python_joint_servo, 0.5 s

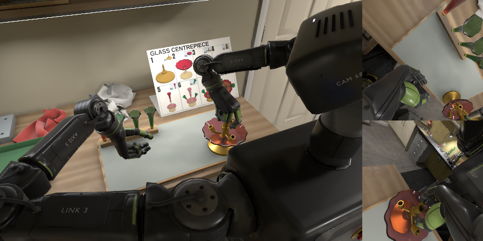R joints 103 12 -111 75 -53 108 33, 429 -90 136, -1 1 -100, -90 -44 0, 40, tips 15 19 124, 24 74 125, 6 75 125, -10 40 64, -22 39 58. L joints 89 71 -89 111 -68 71 -52, 420 209 154, 3 -91 -41, 1 -41 91, 22, tips 15 -28 124, 24 -65 125, 6 -66 125, -10 -41 66, -21 -39 59. Torso joints 430. Base. Camera -135 324 700, 71 -30 -63, -39 -92 0
right.servo_j([1.797, 0.210, -1.933, 1.303, -0.918, 1.880, 0.568])
right.gripper.move(0.040)
right.move_thumb(0.015, 0.019, 0.124)
right.move_index(0.024, 0.074, 0.125)
right.move_middle(0.006, 0.075, 0.125)
right.move_ring(-0.010, 0.040, 0.064)
right.move_little(-0.022, 0.039, 0.058)
left.servo_j([1.559, 1.247, -1.558, 1.938, -1.181, 1.247, -0.914])
left.gripper.move(0.022)
left.move_thumb(0.015, -0.028, 0.124)
left.move_index(0.024, -0.065, 0.125)
left.move_middle(0.006, -0.066, 0.125)
left.move_ring(-0.010, -0.041, 0.066)
left.move_little(-0.021, -0.039, 0.059)
torso.move(0.430)
base.move(0.000, 0.000, 0.000)

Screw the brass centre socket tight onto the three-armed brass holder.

right.servo_j([1.937, 0.162, -2.008, 1.667, -1.342, 1.816, -0.193])
right.gripper.move(0.041)
right.move_ring(-0.010, 0.040, 0.066)
right.move_little(-0.021, 0.039, 0.059)
left.servo_j([1.559, 1.245, -1.558, 1.937, -1.181, 1.247, -0.912])
left.move_index(0.024, -0.064, 0.126)
left.move_little(-0.022, -0.039, 0.058)
